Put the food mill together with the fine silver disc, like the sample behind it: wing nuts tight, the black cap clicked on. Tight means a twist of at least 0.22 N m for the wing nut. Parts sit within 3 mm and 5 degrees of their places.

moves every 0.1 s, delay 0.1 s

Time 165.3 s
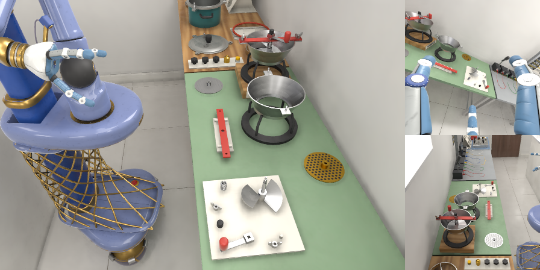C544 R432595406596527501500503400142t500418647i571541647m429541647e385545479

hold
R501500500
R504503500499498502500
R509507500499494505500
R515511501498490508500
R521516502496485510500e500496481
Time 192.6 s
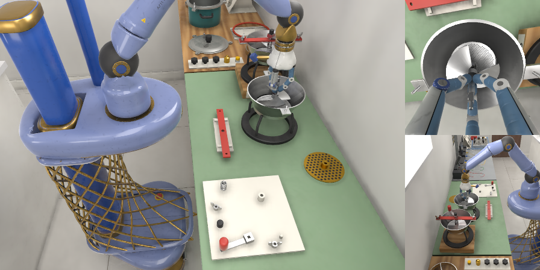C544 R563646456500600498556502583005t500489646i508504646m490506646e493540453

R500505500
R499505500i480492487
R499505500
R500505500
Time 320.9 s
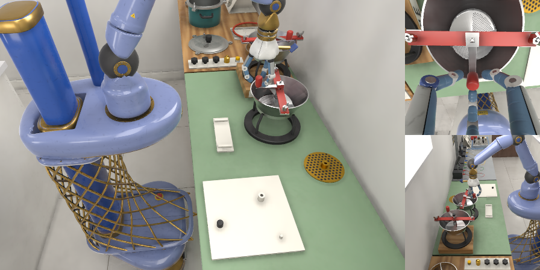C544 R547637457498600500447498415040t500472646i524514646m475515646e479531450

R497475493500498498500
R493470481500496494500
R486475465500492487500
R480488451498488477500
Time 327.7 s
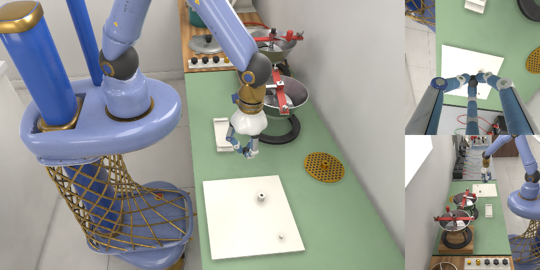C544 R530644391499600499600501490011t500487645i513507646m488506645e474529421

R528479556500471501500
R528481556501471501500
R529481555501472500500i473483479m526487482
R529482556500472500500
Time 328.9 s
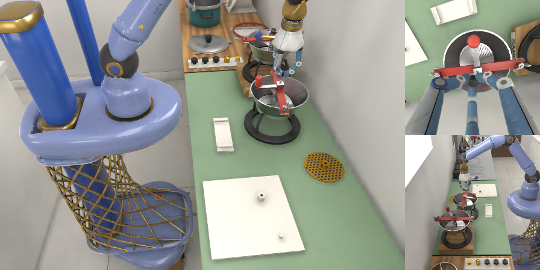C544 R564629455498600499563502577011t500487645i513507646m488506645e490536437

hold
R500501500m526488482
hold
hold
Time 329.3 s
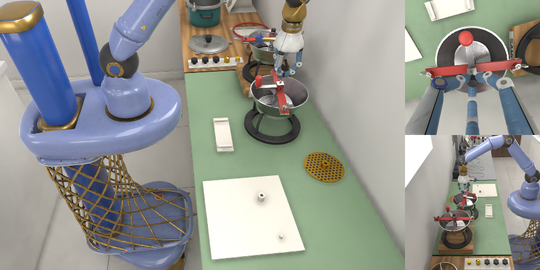C544 R565631457499600499562501578011t500487645i513507646m488507645e492538438

hold
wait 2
R500501499
R500504498501500501500
R500506497
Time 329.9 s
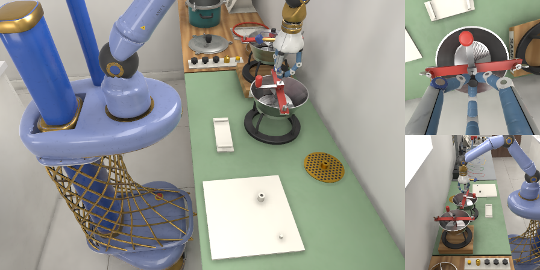C544 R565631457499600499563501578011t500487645i513507646m488507645e492538438

R500506498
R500504499
R500503500i472485479
R500503500
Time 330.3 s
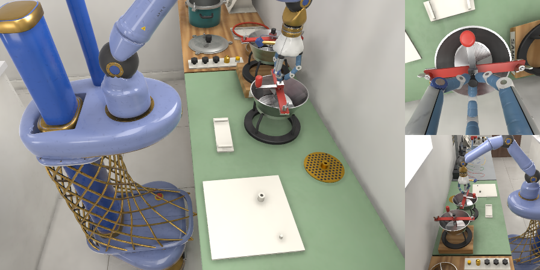C544 R565634456498600500562501578011t500487645i513507646m488507645e493539438

R500503500
R500503500
R500503500
R499503500
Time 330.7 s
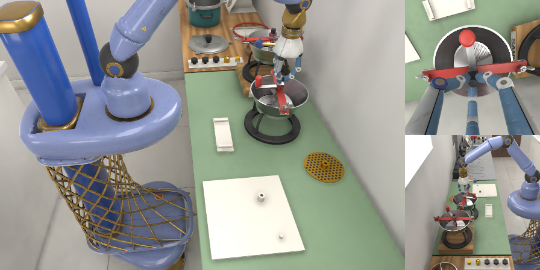C544 R565635456499600500563501578011t500487645i513507646m488507645e493539438

R499503500
R500502500
R500503500
R500504500
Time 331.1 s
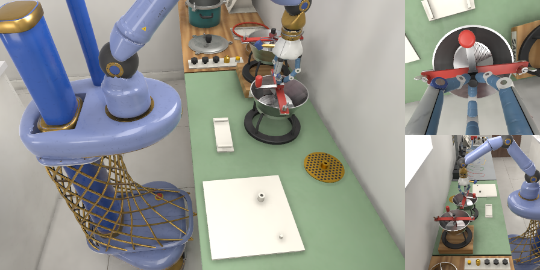C544 R565636456499600500563501578011t500487645i513507646m488507645e494539438

R500503500
R500502500
R500503500
R500503500
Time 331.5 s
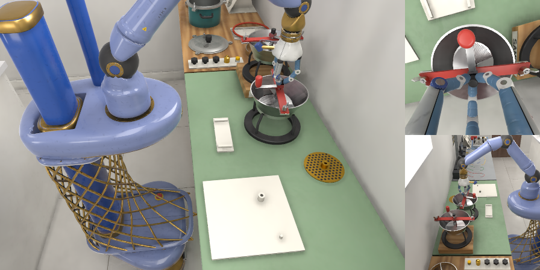C544 R565638456499600500563501578011t500487645i513507646m488507645e494540438

R500504499
R500505499
hold
R499505500
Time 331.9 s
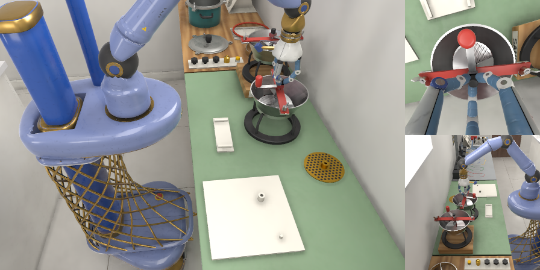C544 R565638456499600500562501578011t500487645i513507646m488507645e494540438

R499506500t501519489i472484479m526489483
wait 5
R500506500
hold
hold
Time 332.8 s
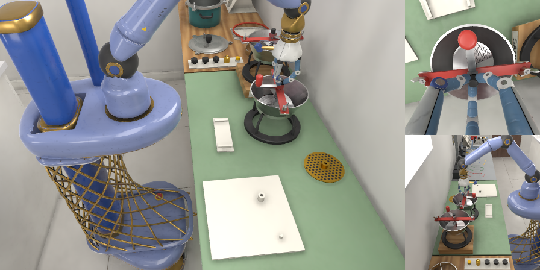C544 R565638456499600500563501578011t500487645i513508646m488507645e494540438

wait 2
R500502500t500510495i484491491m514494493
R500504500t500499500i499500500m501500500
R499506500i501500500m499500500
Rt500499500i501501500m499501500
Rt500498500i502501501m499501500
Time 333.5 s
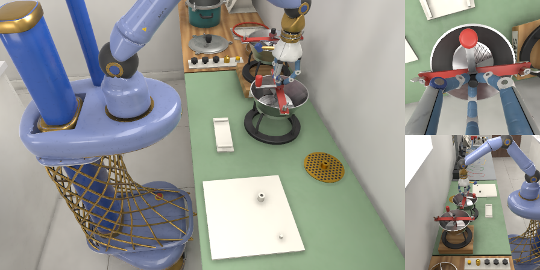C544 R565638456499600500563501578014t500486645i513508645m486507646e494540438

Rt500497500i503501501m499501499
Rt500490501i510505502m493505500
Rt500482501i518509502m486509500
Rt500478500i526514502m482511500
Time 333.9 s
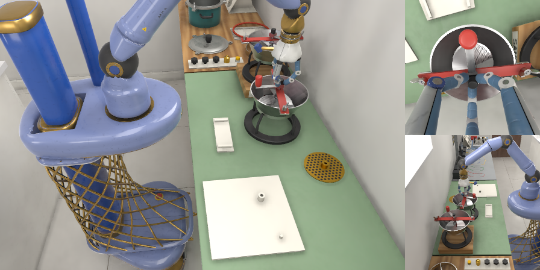C544 R565639456499600500563501578019t500482646i513508644m484509645e494540438

Rt500485500i528515502m486508501
Rt500493500i511506501m493504501
Ri500500501
Ri495497500
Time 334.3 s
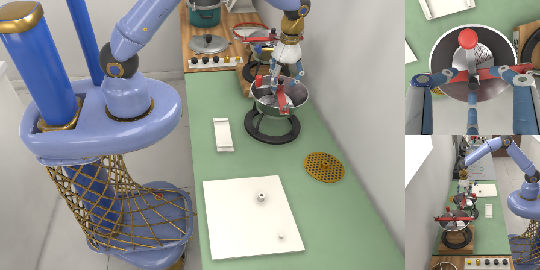C544 R565639456498600500563501578065t500461646i539522646m467519646e495540438

Ri495498500
R500494500
R500485500
R499477500
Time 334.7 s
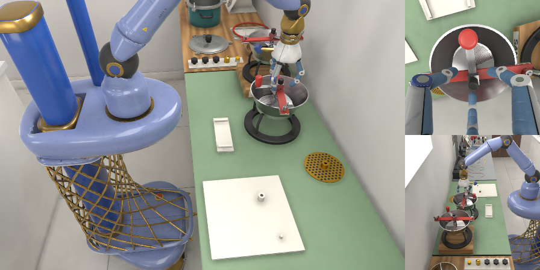C544 R565638456499600500563501578061t500461646i533520646m467519647e494539438

R496473499500500498500
R489470498501500494500
R479468496502500488500
R469469495503500483500
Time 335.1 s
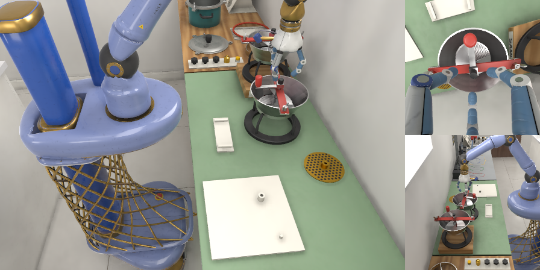C544 R564628456503600500562498578061t500461646i533520646m467519647e487535437

R462471493504500479500
R459472493504499478500
R459472493504500477500
R464476494503500480500
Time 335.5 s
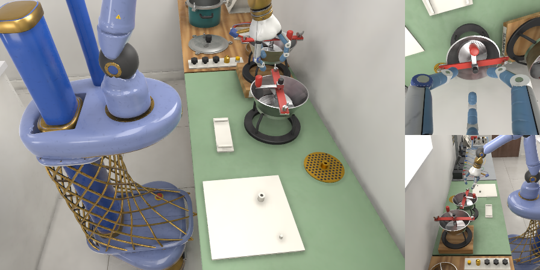C544 R550615454532595505558476578061t500461646i533520646m467519647e456521437

R472482494502500485500
R484490496501500492500
R494496498501500497500
hold
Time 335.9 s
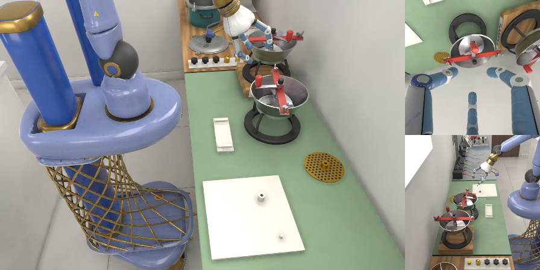C544 R539607452553584508551461577061t500461646i533520646m467519647e431520441

hold
hold
hold
hold
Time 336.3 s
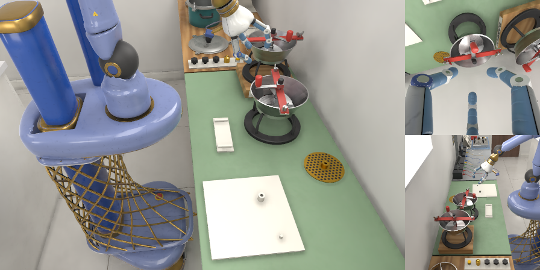C544 R538607452553584508551460576061t500461646i533520646m467519647e430520441

hold
hold
hold
hold
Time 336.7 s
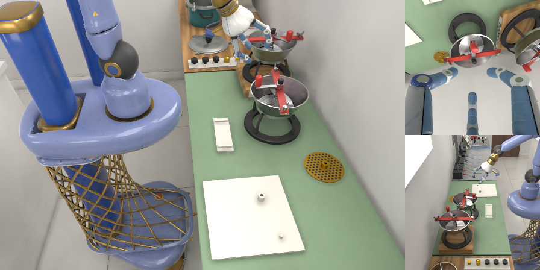C544 R538607452553584508551460576061t500461646i533520646m467519647e430520441

hold
hold
hold
hold
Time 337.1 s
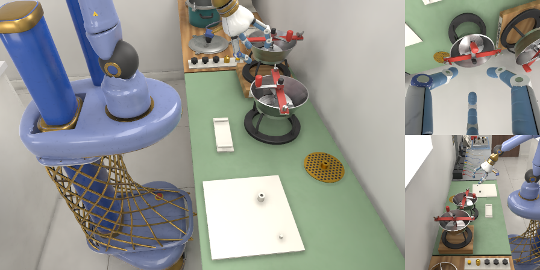C544 R538607452553584508551460576061t500461646i533520646m467519647e430520441

done
